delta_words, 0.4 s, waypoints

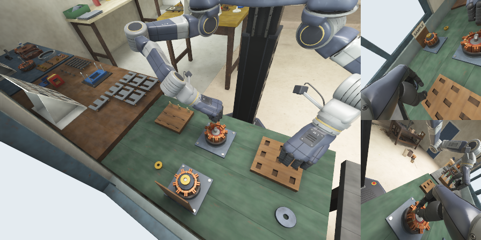R 52 531 421, 11 99 -3, 98 -11 -19, 0, tips 16 40 125, 17 53 126, 7 45 65, -10 42 57, -22 42 52. L 245 510 221, 0 100 0, 84 0 54, 5, tips 15 -33 124, 16 -61 125, 7 -44 74, -10 -40 66, -22 -39 60. Base. Camera 1441, -13 77 63, 99 17 0

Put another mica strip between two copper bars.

R down 6t501508498i501491497m500500500r500500500l500500500 L right 0 open 1t500500500i500500500m500500500r500500500l500500500 B500500500
